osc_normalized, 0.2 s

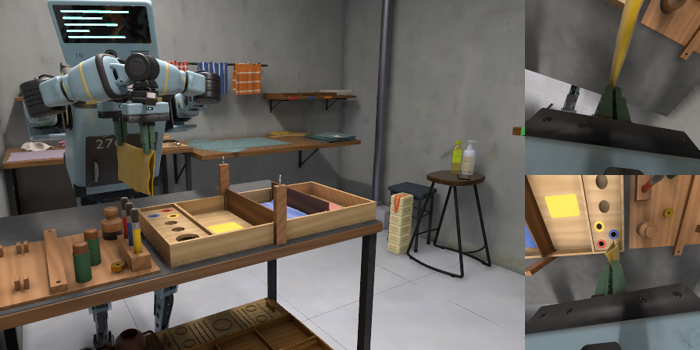R 607 -64 223, 0 0 -100, 10 -100 0, 3. L 412 -82 224, -1 0 -100, 10 -100 0, 3. Base. Camera 1640 -391 377, -81 54 -21, 56 83 -1

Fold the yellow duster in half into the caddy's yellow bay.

[0.000, 0.000, 0.000, 0.000, 0.000, 0.000, 1.00, 0.000, 0.000, 0.000, 0.000, 0.000, 0.000, 0.98, 0.269, 0.082, 0.176]
